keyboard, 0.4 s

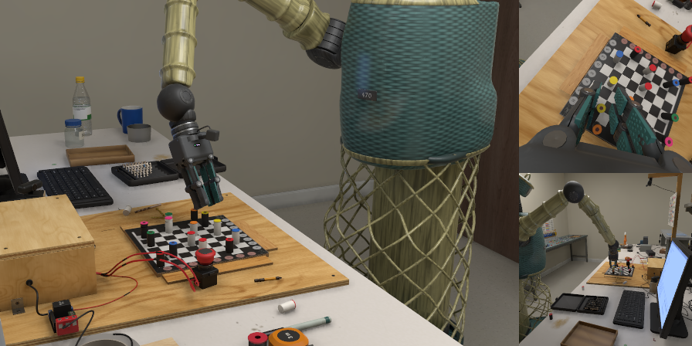R -113 481 1406, 33 87 -38, -75 0 -66, 25. Camera 562, 0 29 96, 100 -1 0

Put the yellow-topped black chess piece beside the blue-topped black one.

> a2 f6 w2
